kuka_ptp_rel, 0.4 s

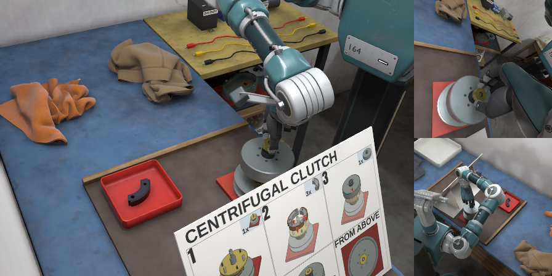R joints 104 8 -106 83 123 -111 -151, 447 18 168, 0 0 -100, -72 -69 0, 21, tips 14 29 124, 24 66 125, 6 64 126, -10 43 56, -22 42 51. Torso joints 630. Base. Camera 1017 378 743, -54 -52 -66, -73 68 6

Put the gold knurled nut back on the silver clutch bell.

PTP_REL {A1 -0.15, A2 11.09, A3 -0.86, A4 2.48, A5 13.47, A6 19.49, A7 37.58}
GRIP(6.0)
SET_thumb({thumb_x 1.1, thumb_y 2.1, thumb_z -1.0})
SET_index({index_x 0.2, index_y -1.0, index_z -1.0})
SET_middle({middle_x -0.6, middle_y -1.0, middle_z -1.0})
SET_little({little_x -0.6, little_y 0.5, little_z -1.4})
